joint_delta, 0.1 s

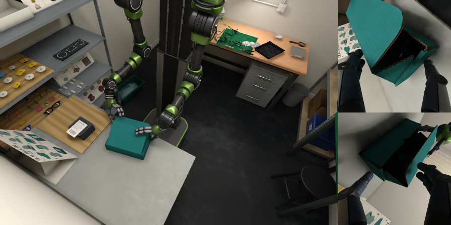R joints 10 -18 98 24 -50 -100, 458 -130 921, 49 78 -40, -30 58 76, 96, tips 0 -57 145, 12 56 147, -12 56 146. L joints -1 -8 97 10 -84 -57, 475 106 913, 41 -66 -63, -35 52 -78, 126, tips 0 75 146, 12 -74 147, -12 -74 146. Torso joints 787. Base. Camera 957 467 1979, -55 -24 -80, -47 88 6

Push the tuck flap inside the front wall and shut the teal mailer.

R495521504524507389499t500501501i500500500m500500500 L495500504493495514500t500500500i500500500m500501500 B500500500
